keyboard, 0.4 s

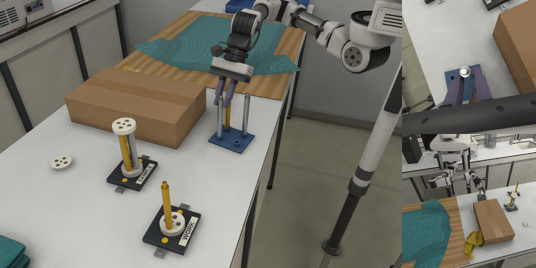R 55 500 799, -28 86 -42, -84 0 55, 20. Base. Camera 634, -1 61 79, 100 1 0

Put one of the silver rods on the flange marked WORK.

> r4 x19
